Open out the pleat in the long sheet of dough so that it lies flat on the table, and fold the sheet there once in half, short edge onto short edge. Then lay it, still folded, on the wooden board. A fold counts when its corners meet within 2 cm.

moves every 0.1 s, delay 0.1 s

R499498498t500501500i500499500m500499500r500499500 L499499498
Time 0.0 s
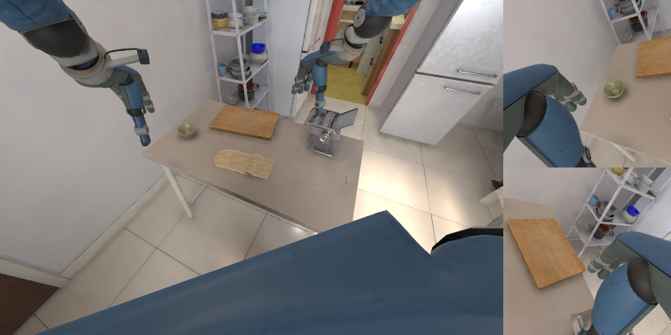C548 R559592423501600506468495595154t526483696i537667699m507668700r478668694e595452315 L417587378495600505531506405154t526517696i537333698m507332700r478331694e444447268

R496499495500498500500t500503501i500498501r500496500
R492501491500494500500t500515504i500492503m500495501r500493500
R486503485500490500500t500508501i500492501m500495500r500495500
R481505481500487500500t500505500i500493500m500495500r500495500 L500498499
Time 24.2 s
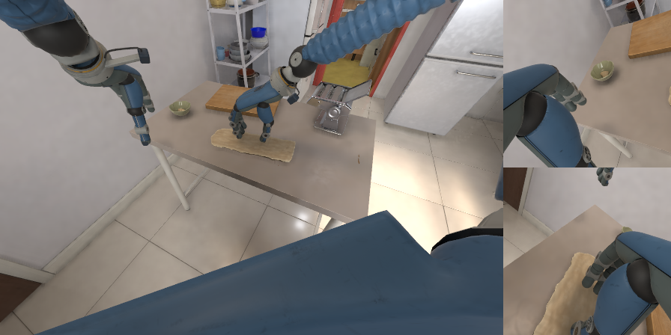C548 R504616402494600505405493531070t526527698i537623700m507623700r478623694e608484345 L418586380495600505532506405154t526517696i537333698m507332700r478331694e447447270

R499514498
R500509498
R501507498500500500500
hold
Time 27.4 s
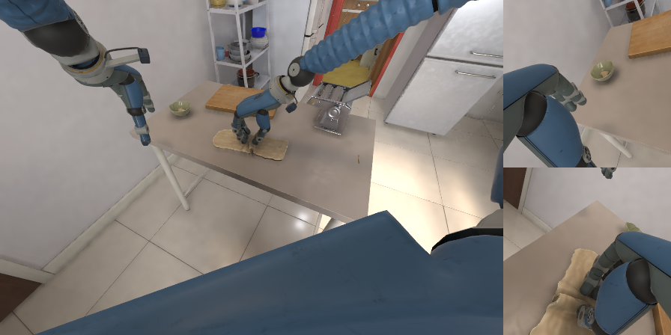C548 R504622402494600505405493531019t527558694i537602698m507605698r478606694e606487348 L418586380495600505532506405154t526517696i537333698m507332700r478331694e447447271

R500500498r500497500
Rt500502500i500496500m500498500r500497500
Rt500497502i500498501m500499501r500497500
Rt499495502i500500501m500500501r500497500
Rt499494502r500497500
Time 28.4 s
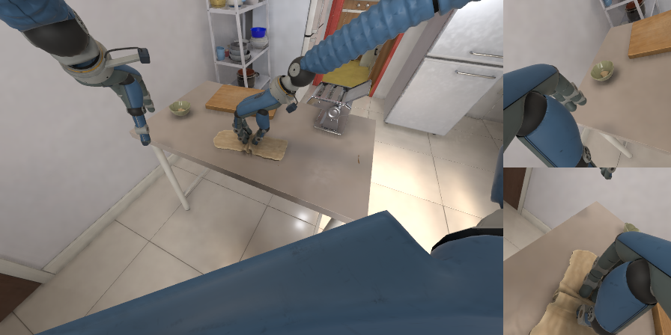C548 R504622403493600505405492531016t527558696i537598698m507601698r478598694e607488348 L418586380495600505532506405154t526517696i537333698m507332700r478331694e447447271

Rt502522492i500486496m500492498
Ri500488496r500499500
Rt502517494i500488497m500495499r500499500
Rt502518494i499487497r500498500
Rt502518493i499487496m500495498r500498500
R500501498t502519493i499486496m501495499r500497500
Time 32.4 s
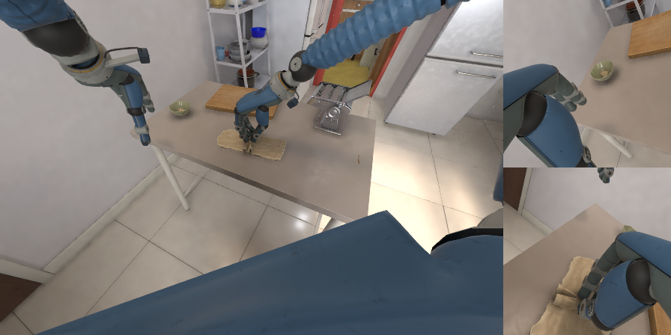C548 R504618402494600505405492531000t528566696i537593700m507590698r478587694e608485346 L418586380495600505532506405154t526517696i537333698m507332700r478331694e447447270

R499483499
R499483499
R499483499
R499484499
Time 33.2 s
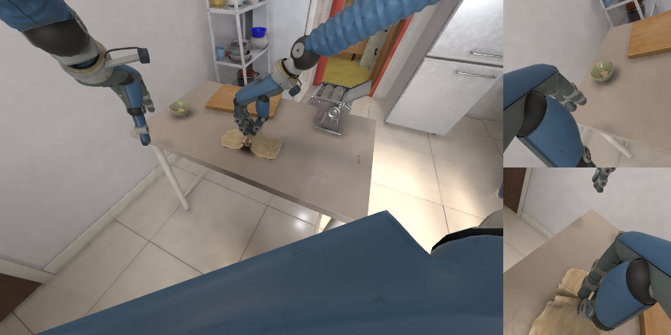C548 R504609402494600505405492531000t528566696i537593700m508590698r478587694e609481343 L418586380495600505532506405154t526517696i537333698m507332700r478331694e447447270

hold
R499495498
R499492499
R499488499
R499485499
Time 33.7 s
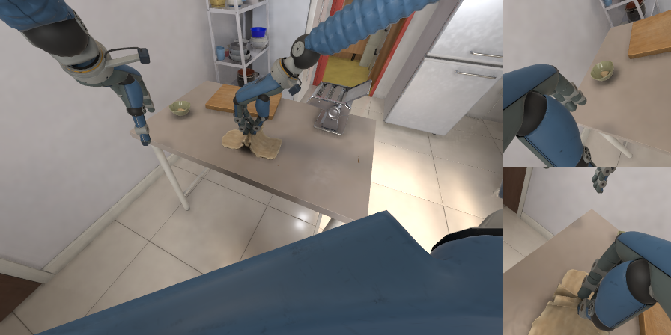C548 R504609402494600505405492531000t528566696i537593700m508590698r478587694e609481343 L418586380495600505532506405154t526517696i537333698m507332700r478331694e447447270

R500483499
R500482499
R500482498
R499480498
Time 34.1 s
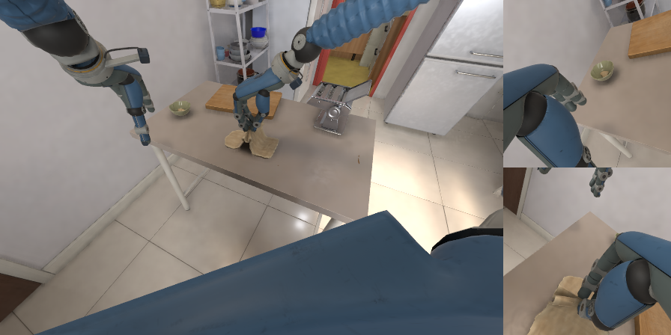C548 R504604402494600505405492531000t528566696i537593700m508590698r478587694e610479341 L418586380495600505532506405154t526517696i537333698m507332700r478331694e447447270

R498479499
R498478499
R498478499
R499478499
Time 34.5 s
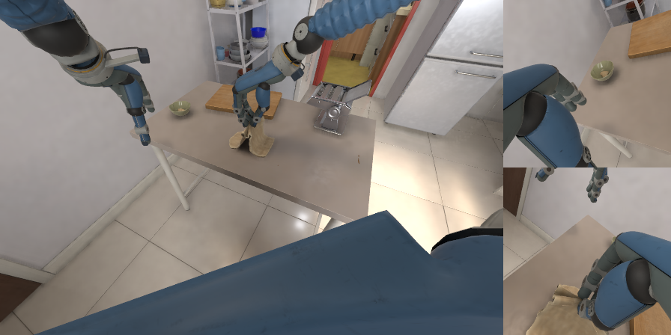C548 R504599402494600505405492531000t528566696i537593700m508590698r478587694e611477339 L418586380495600505532506405154t526517696i537333698m507332700r478331694e447447270

R499478499
R499478500
R498479499
R498480499
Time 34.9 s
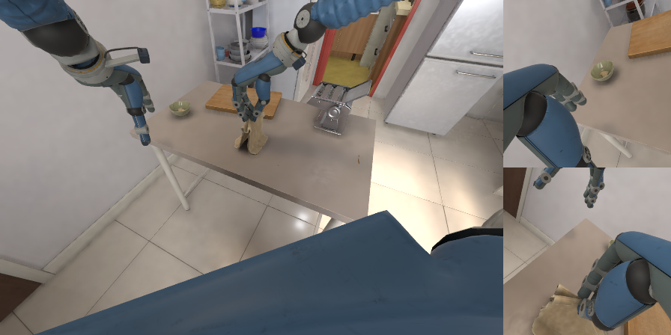C548 R503592402494600505405492531000t528566696i537593700m508590698r478587694e611474337 L418586380495600505532506405154t526517696i537333698m507332700r478331694e447447270

R498482498
R498483499
R499484499
R499486499
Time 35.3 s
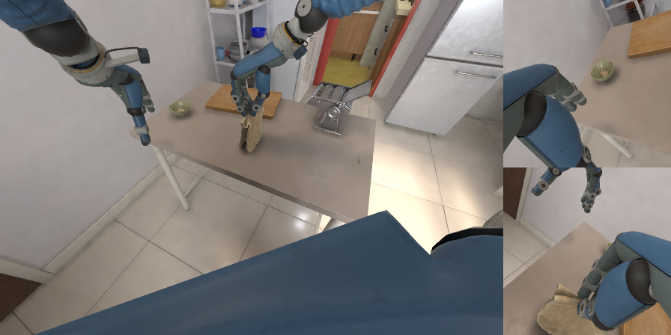C548 R503587402494600505405492531000t528566696i537593700m508590698r478587694e612472335 L418586380495600505532506405154t526517696i537333698m507332700r478331694e447447270

hold
hold
hold
hold
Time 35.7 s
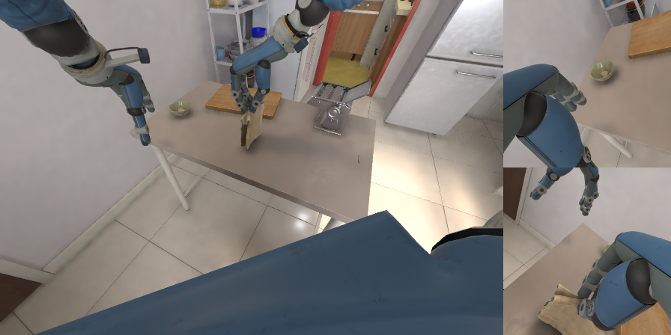C548 R503584403494600505405492531000t528566696i537593700m508590698r478587694e612471334 L418586380495600505532506405154t526517696i537333698m507332700r478331694e447447270

hold
hold
hold
hold
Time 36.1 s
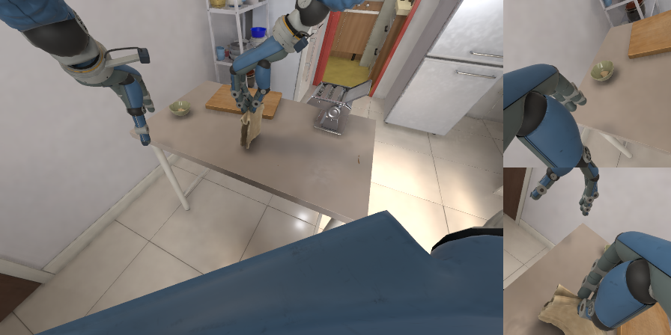C548 R503584403494600505405492531000t528566696i537593700m508590698r478587694e612471334 L418586380495600505532506405154t526517696i537333698m507332700r478331694e447447270

hold
hold
hold
hold
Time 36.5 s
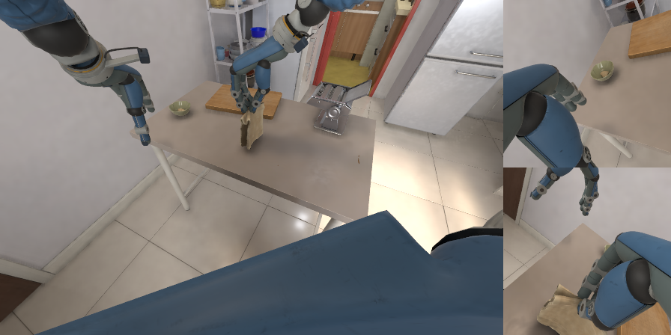C548 R503584403494600505405492531000t528566696i537593700m508590698r478587694e612471334 L418586380495600505532506405154t526517696i537333698m507332700r478331694e447447270

hold
hold
hold
hold
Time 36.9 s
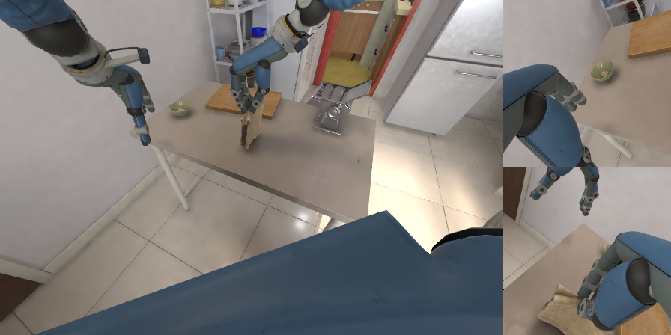C548 R503584403494600505405492531000t528566696i537593700m508590698r478587694e612471334 L418586380495600505532506405154t526517696i537333698m507332700r478331694e447447270

hold
hold
hold
hold
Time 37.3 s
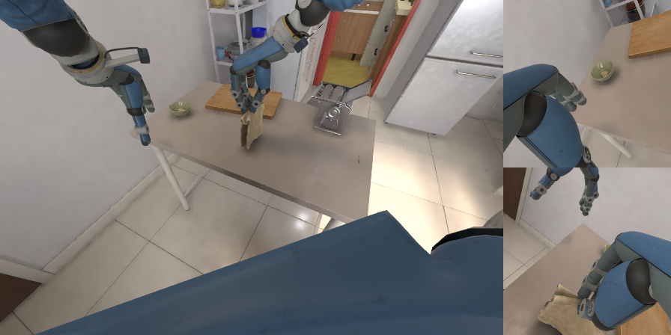C548 R503584403494600505405492531000t528566696i537593700m508590698r478587694e612471334 L418586380495600505532506405154t526517696i537333698m507332700r478331694e447447270

hold
hold
hold
hold
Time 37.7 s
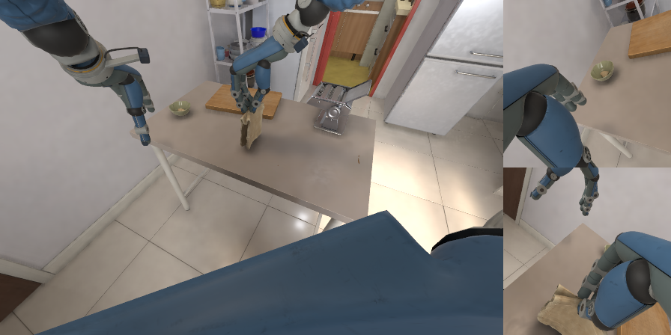C548 R503584403494600505405492531000t528566696i537593700m508590698r478587694e612471334 L418586380495600505532506405154t526517696i537333698m507332700r478331694e447447270

hold
hold
hold
hold
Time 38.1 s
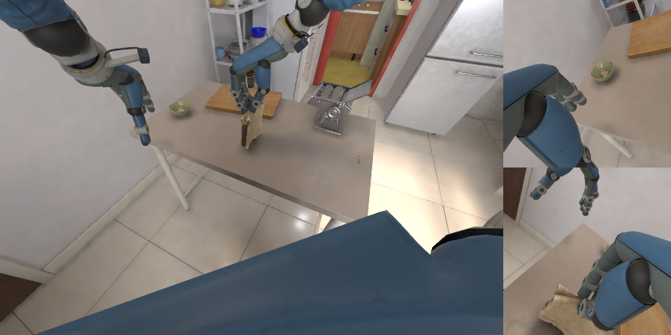C548 R503584403494600505405492531000t528566696i537593700m508590698r478587694e612471334 L418586380495600505532506405154t526517696i537333698m507332700r478331694e447447270

hold
hold
hold
hold
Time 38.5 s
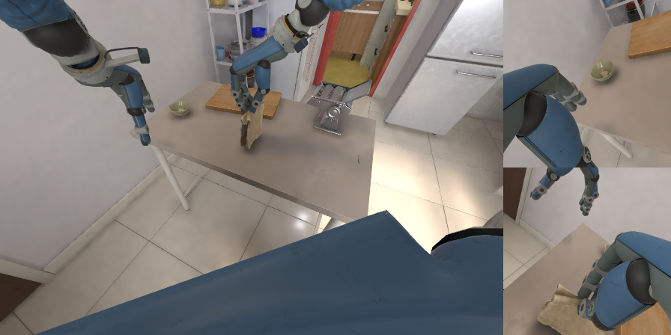C548 R503584403494600505405492531000t528566696i537593700m508590698r478587694e612471334 L418586380495600505532506405154t526517696i537333698m507332700r478331694e447447270

hold
hold
hold
hold
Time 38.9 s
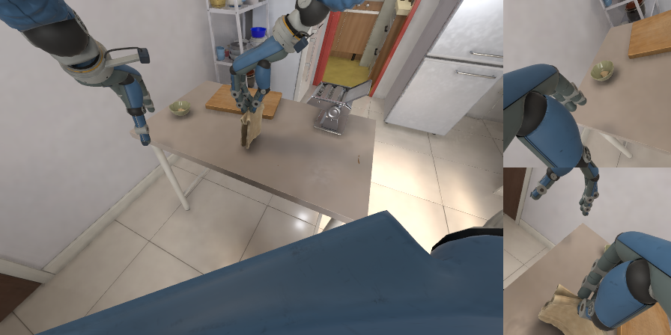C548 R503584403494600505405492531000t528566696i537593700m508590698r478587694e612471334 L418586380495600505532506405154t526517696i537333698m507332700r478331694e447447270

hold
hold
hold
hold
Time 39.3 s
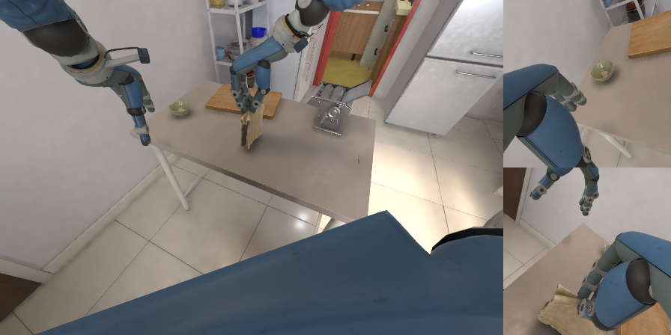C548 R503584403494600505405492531000t528566696i537593700m508590698r478587694e612471334 L418586380495600505532506405154t526517696i537333698m507332700r478331694e447447270

hold
hold
hold
hold
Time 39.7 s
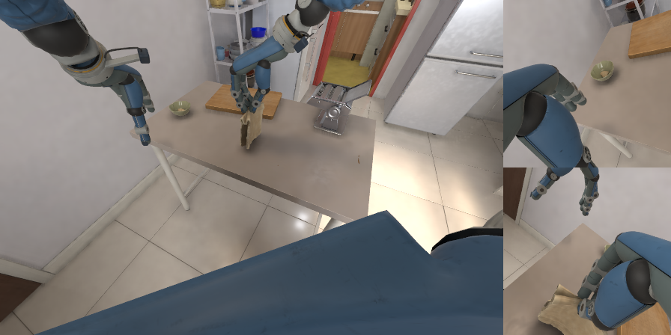C548 R503584403494600505405492531000t528566696i537593700m508590698r478587694e612471334 L418586380495600505532506405154t526517696i537333698m507332700r478331694e447447270

hold
hold
hold
hold
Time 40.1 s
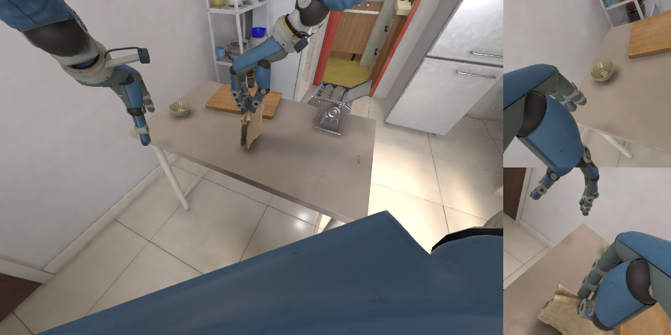C548 R503584403494600505405492531000t528566696i537593700m508590698r478587694e612471334 L418586380495600505532506405154t526517696i537333698m507332700r478331694e447447270

hold
hold
hold
hold
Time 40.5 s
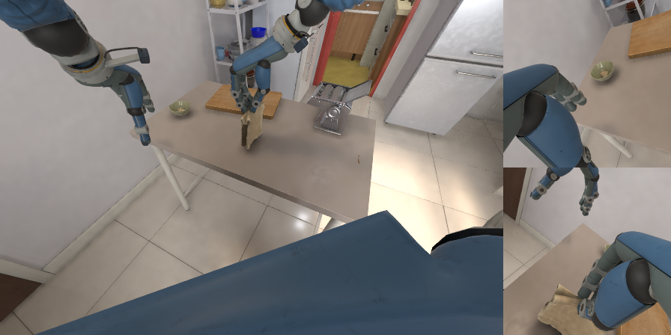C548 R503584403494600505405492531000t528566696i537593700m508590698r478587694e612471334 L418586380495600505532506405154t526517696i537333698m507332700r478331694e447447270

R502499497501500501500
R505500496
R510503494501500503500
R515505492501500504500
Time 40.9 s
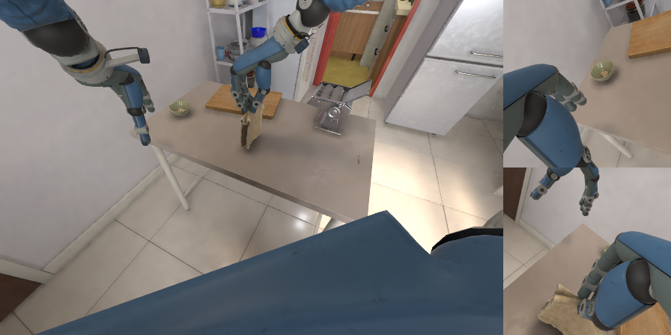C548 R503585402493600506405492531000t528566696i537593700m508590698r478587694e613471334 L418586380495600505532506405154t526517696i537333698m507332700r478331694e447447270

R519509490501500505500
R522511488502500506500
R524514487502499507500
R526516486502499508500
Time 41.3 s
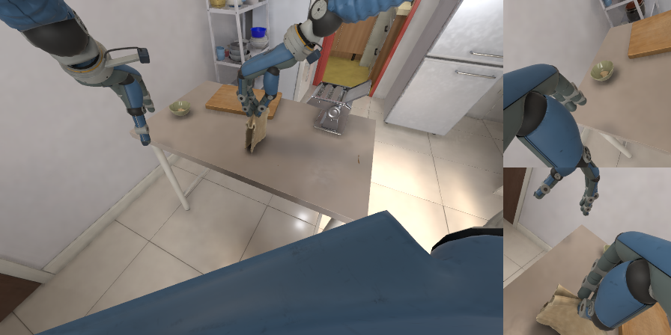C548 R508587400488599507406486531000t528566696i537593700m508590699r478587694e622475332 L418586380496600505532506405154t526517696i537333698m507332700r478331694e446447270

R526517486502499508500
R527518485502500508500
R526518486502500508500i499480493
R527519486502500508500
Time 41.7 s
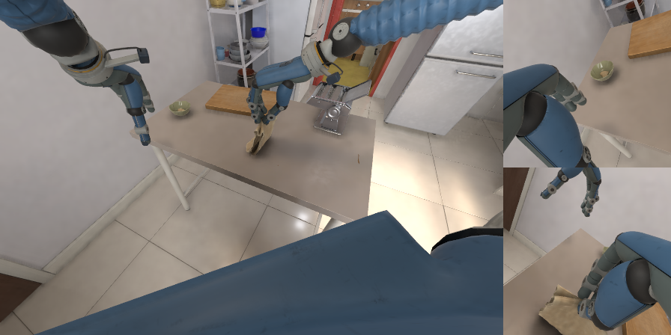C548 R516593396479597510407477530000t528566696i537593700m508590699r478587694e637486328 L418586380496600505532506405154t526517696i537333698m507332700r478331694e446447270

R526520486502500508500
R526522485502500509500t502525490
R526523485503500509500r500499500
R526523485503500510500
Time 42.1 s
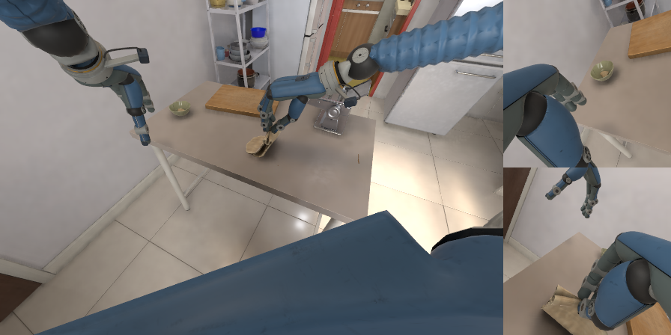C548 R525601392468594514411465529000t528567696i537593700m508590699r478587694e655505320 L418586380496600505532506405154t526517696i537333698m507332700r478331694e446447271

R525524485503499510500m500492497
R524523485502499510500
R524522486503500510500
R524520488503500510500i499479492
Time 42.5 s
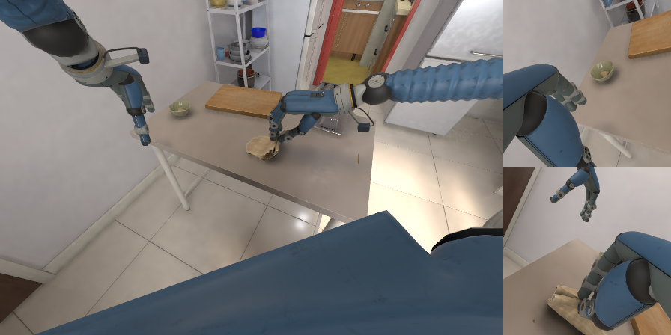C548 R531608389459590517415456527000t528567696i537593700m507590699r478586694e665523313 L418586380495600505532506405154t526517696i537333698m507332700r478331694e446447271

R522519488503500509500
R520517490502500509500
R518515490501500507500
R515513491501500506500
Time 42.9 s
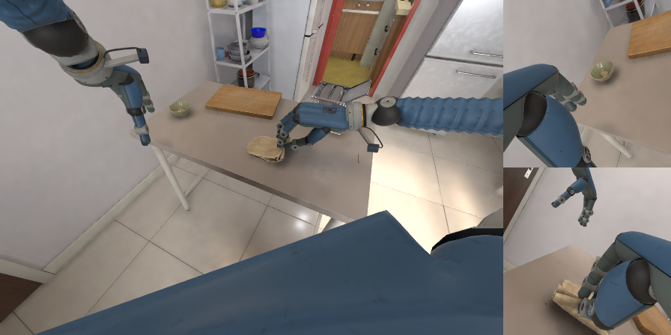C548 R535617385449584520420445525000t528567696i537594700m507590699r478586694e671542301 L416587379495600505532506406154t526517696i537333698m507332700r478331694e444449269

R513510492501500504500
R510507493501500503500
R507504495
R503501496500500501500
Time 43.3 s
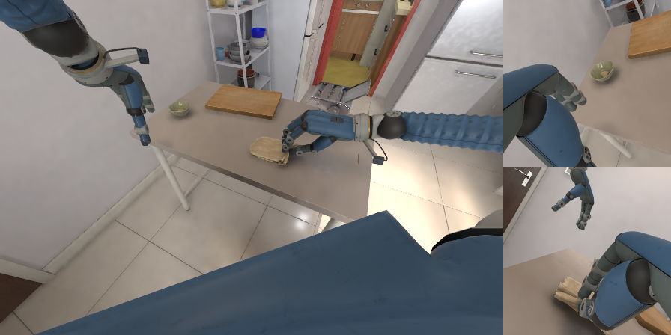C548 R539621383444580521424440524000t528567696i537594700m507590699r478586694e673547295 L415588379495600505532506406154t526517696i537333698m507332700r478331694e444449270

R501499498
hold
hold
hold
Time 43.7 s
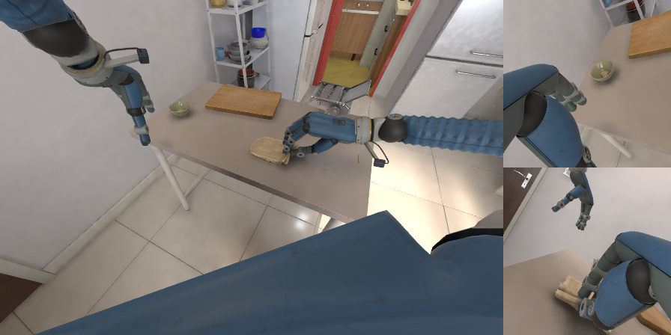C548 R540622382443579521424439524000t528567696i537594700m507590699r478586694e673548295 L415588379495600505532506406154t526517696i537333698m507332700r478331694e444449270

R501497497t502521491i500481493m501493496
R503496496t500508497i500488496m500497498r500504500
R504495495500500499500t499490502i500501499m500506500r500512500
R505494495500500498500t498488502m500504500r500509500
R505493495499500496500t499479502i500510499m500513500r500512500
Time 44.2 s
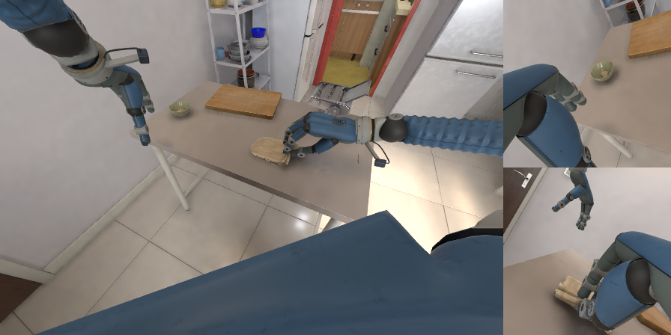C548 R541622382443580521424439524002t528565696i537594700m507591699r478590694e674548294 L415588379495600505532506406154t526517696i537333698m507332700r478331694e444449270

R504492496499500495500t499490501i500504500m500504500r500503500
R502492497497501493500t500489500i500510500m500509500r500509500
R500492498497502492500t500496500i500503500m500503500r500504500
R497491499496503490500t500493500i500508500m500507500r500508500
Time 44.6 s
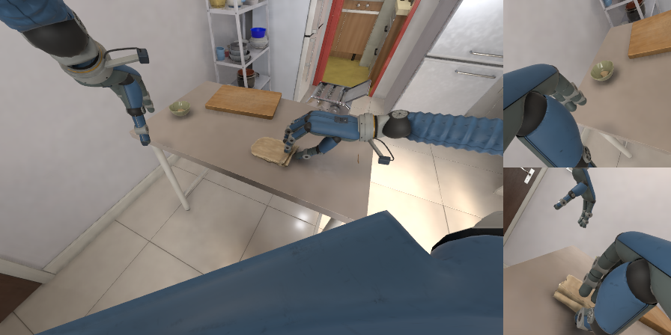C548 R543620381447582521421443525026t526548698i537600699m507601699r478600694e674549292 L415588379495600505532506406154t526517696i537333698m507332700r478331694e444449270

R495490500496504489500t500497500i500503500m500503500r500504500
R494489500495505487500t500494500i500506500m500506500r500507500
R493488500494505486500t500497500r500504500
R494488500494506485500t500494500i500506500m500507500r500506500
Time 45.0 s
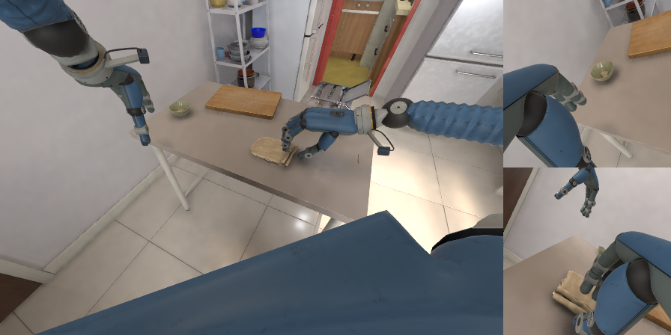C548 R542618381460590517416456532041t526541698i537608699m507609699r478610694e673545296 L415588379495600505532506406154t526517696i537333698m507332700r478331694e444449270

R494489501494506485500m500504500r500503500
R494490501495506485500t501494500i500506500m500505500r500505500
R494490502495505486500i500504500
R495492501496504488500t500495500i500504500m500504500r500505500
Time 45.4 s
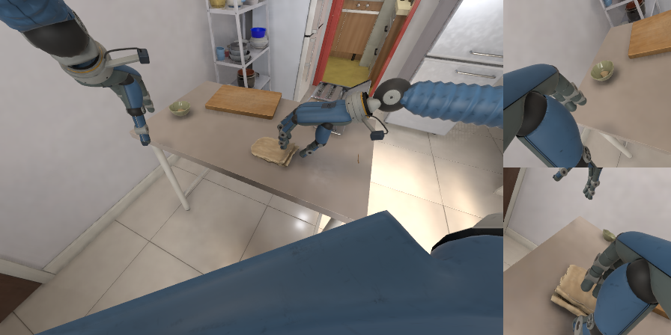C548 R542616381475596513412472539052t526536698i537614699m507614699r478614694e670541302 L415588379495600505532506406154t526517696i537333698m507332700r478331694e444449270

R496492501497504490500t500497500r500503500
hold
hold
R499497498500500499500
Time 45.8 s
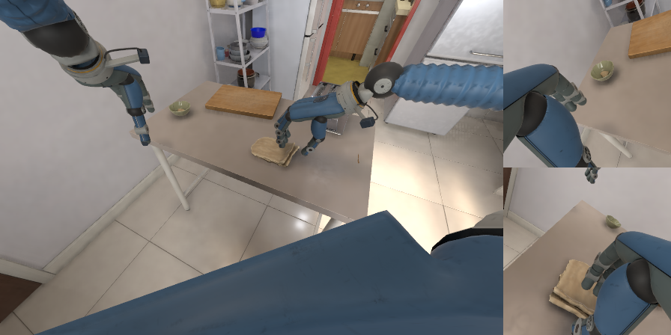C548 R544612382488599509412485545060t526532698i537618699m507618699r478619694e668533310 L418586380495600505532506405154t526517696i537333698m507332700r478331694e446447271

R499498499
hold
hold
R499502498499500498500t500496500i500504500m500504500r500504500
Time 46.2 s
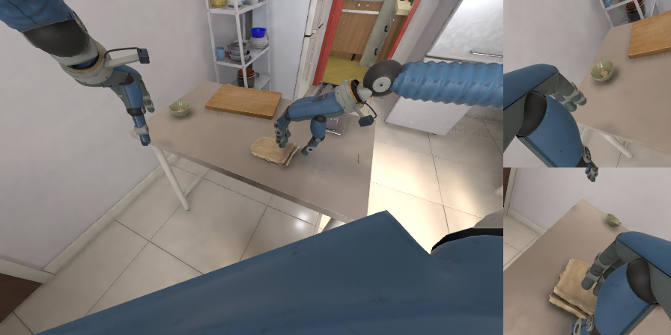C548 R541614382488599509412485544060t526532698i537618699m507618699r478619694e666534310 L416588379495600505532506406154t526517696i537333698m507332700r478331694e444449270

R498505498498500496500
R497509498497500494500t500492500i500508500m500508500r500508500
R497511499497500493500t500496500i500503500m500503500r500503500
R497510499497500493500t500492500i500508500m500508500r500508500
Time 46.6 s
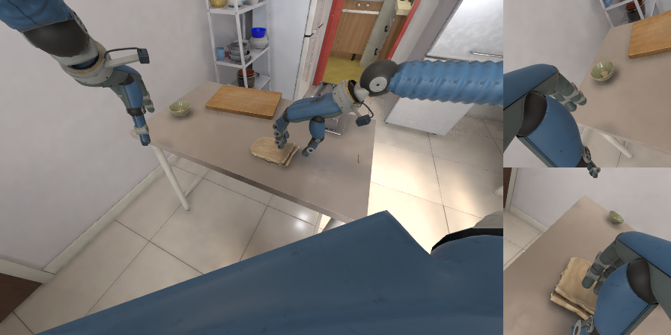C548 R541616381491599508411489545069t526528698i537622699m507623699r478623694e665532312 L416588379495600505532506406154t526517696i537333698m507332700r478331694e444449270

R497509499497500493500t500494500
R498508498
R499508498
R499507499
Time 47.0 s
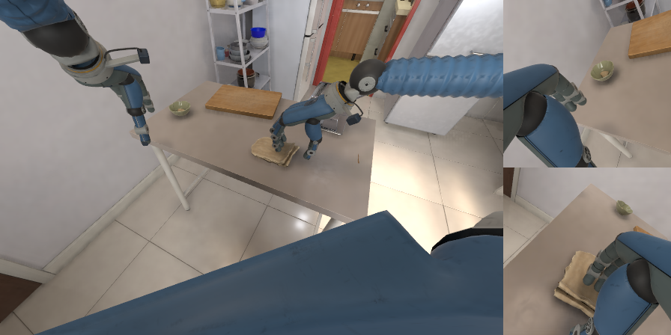C548 R543617382499600504411497545084t526520698i537630699m507630699r478631694e662527318 L418586380495600505532506405154t526517696i537333698m507332700r478331694e446447271

R499505499e498504504
hold
hold
hold
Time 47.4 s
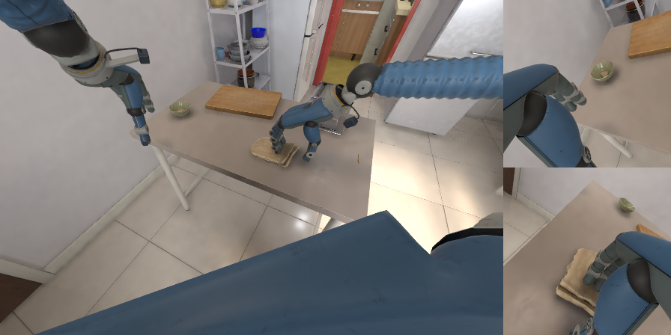C548 R543620382499600504411498545084t526520698i537630699m507630699r478631694e662528319 L418586380495600505532506405154t526517696i537333698m507332700r478331694e446447271

hold
Rm500501501
hold
Ri499501501
hold
R499499499
R498500500i500502500m500502500
R496500501
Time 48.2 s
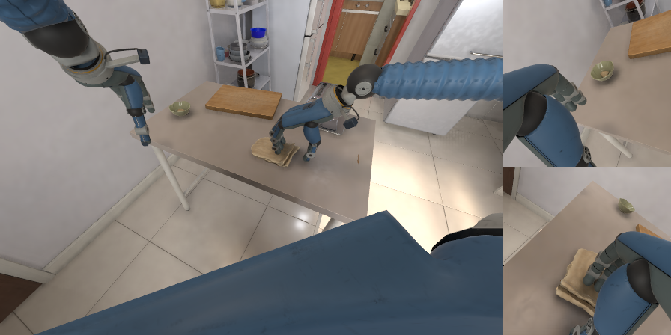C548 R541622381499600504411497545084t526519698i537629700m507630700r478631694e660530319 L416588379495600505532506406154t526517696i537333698m507332700r478331694e444449270

R494500502
R493499502
R493499502m501502501
R494499501i500503500m501503501
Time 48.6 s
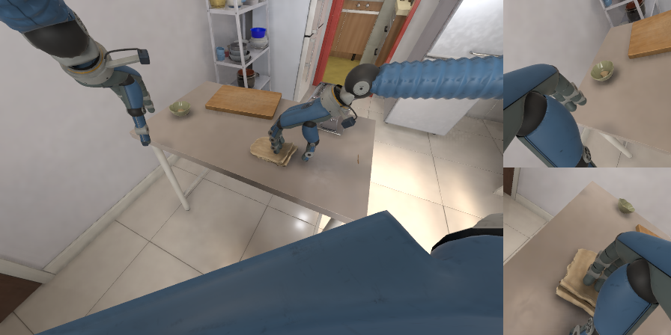C548 R540622382499600504411497545084t526519698i537629700m507630699r478631694e659529320 L416588379495600505532506406154t526517696i537333698m507332700r478331694e444449270

R494499501
Ri500503499
R497500500m500502500
hold
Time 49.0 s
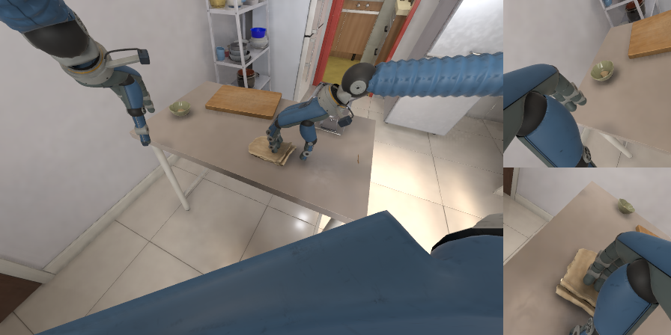C548 R540620384499600504411497545085t526519698i537631700m508630700r478631694e659526322 L418586380495600505532506405154t526517696i537333698m507332700r478331694e446447271

Ri500501500
R499499499m499502500
hold
R499498499
R499494499i500500501m500502501
R499489499t500503501i500497501m500499501r500498500
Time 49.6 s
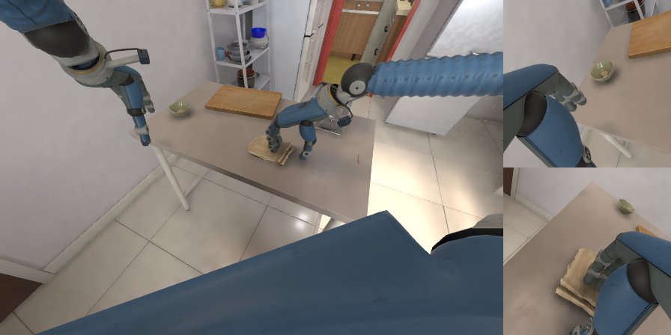C548 R540620384499600504411497545086t526519698i537631699m507631699r478631694e659526322 L418586380495600505532506405154t526517696i537333698m507332700r478331694e446447271

R497483500t501506500i500497500m500499500r500495500
R493478502t500503500i500497500m500496500r500497500
R484477507t500504500i500495500m500494500r500495500
R474479512t500507500i500491500m500491500r500491500
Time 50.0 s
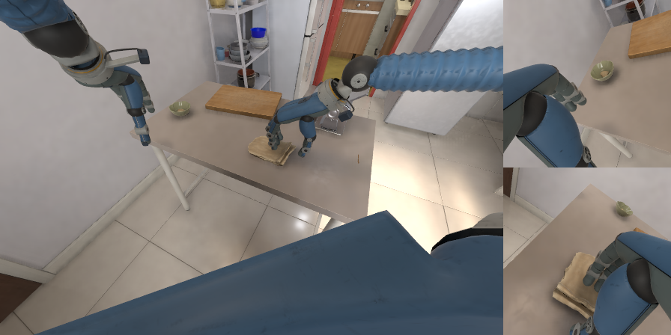C548 R538614385499600504411497545077t526524698i537627700m507627700r478627694e658524323 L418586380495600505532506405154t526517696i537333698m507332700r478331694e446447271

R462486518501500501500t500511500i500488500m500487500r500488500
R453492522502500503500t500510500i500488500m500487500r500488500
R447500525t500510500i500488500m500488500r500489500e456487541
R445505525t500509500m500494500r500495500
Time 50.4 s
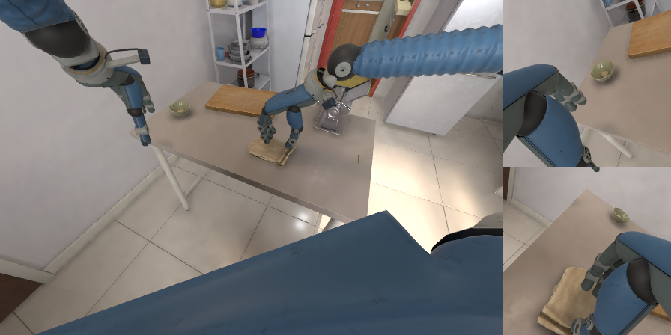C548 R527611390498600504411497545054t527534698i537614700m507613700r478614694e651518331 L418586380495600505532506405154t526517696i537333698m507332700r478331694e446447271

R450510523t500509500i500494500m500494500r500495500
R456513519t500501499m500498499r500496500
R469515513t501510497i500491498m500494498
R480515509t500502499i500498499m500499499
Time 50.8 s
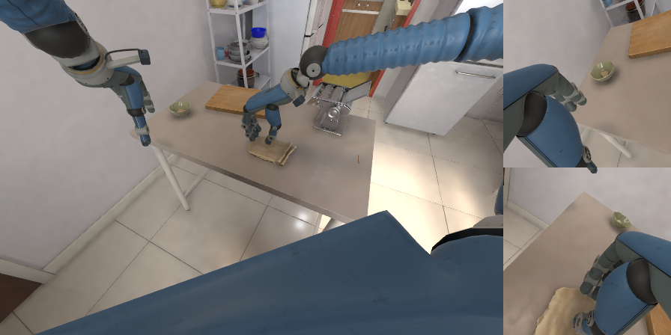C548 R512615398498600504411497545038t527542698i537606700m507607699r478607694e636514343 L418586380495600505532506405154t526517696i537333698m507332700r478331694e447447271

R491515505t501512498i500494498m500496499
R496515502t501518496i500491498m500495499
R499512500t502522494i500488497m500494498
R500510499t499493502i500505501m500502501
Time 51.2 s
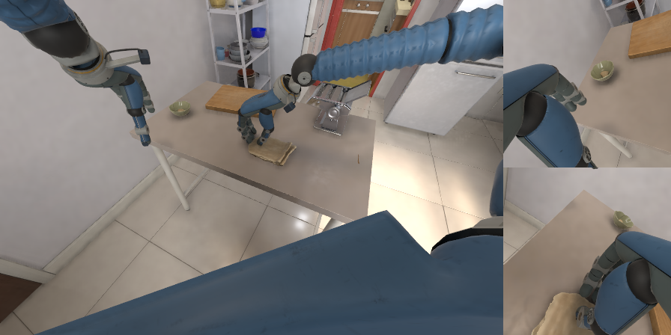C548 R508620400497600505411495545014t528559694i537596697m507601698r478606694e630515347 L418586380495600505532506405154t526517696i537333698m507332700r478331694e447447270

Rt498482505i500511503
R500502498t498480505
Rt498483504
Rt499485503
